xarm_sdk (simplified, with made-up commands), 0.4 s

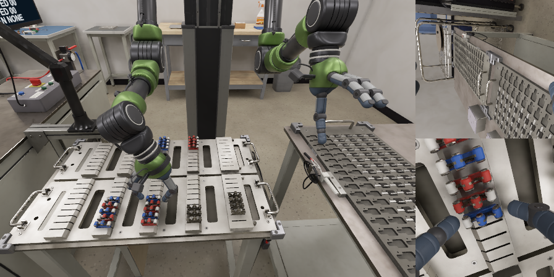R 629 -194 45, 0 -14 -99, -23 -96 14, 69, tips 0 -34 146, 12 31 147, -12 74 147. L 671 221 303, 88 0 -47, -47 0 -88, 126, tips 0 75 145, 12 -74 147, -12 -74 147. Base. Camera 987 -71 512, -79 6 -61, 6 100 2
right.set_servo_cartesian([628.8, -194.2, 44.6, 172.0, -1.9, -13.1])
right.set_gripper_position(466)
right.move_thumb(0.0, -34.1, 145.5)
right.move_index(11.5, 30.8, 146.5)
right.move_middle(-11.5, 73.7, 146.7)
left.set_servo_cartesian([670.7, 220.8, 303.2, -117.9, -0.2, -89.9])
left.set_gripper_position(850)
left.move_thumb(0.0, 75.2, 145.4)
left.move_index(11.5, -74.0, 146.6)
left.move_middle(-11.5, -74.0, 146.6)
base.move(0.0, 0.0, 0.0)

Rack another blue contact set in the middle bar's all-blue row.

right.set_servo_cartesian([628.9, -194.3, 44.7, 172.1, -2.0, -13.1])
right.set_gripper_position(411)
right.move_thumb(0.0, -27.1, 145.5)
right.move_index(11.5, 27.8, 147.5)
right.move_middle(-11.5, 73.6, 146.8)
left.set_servo_cartesian([670.6, 220.9, 303.3, -117.9, -0.2, -89.9])
left.move_index(11.5, -74.1, 146.5)
left.move_middle(-11.5, -74.1, 146.5)
base.move(0.1, 0.0, 0.0)
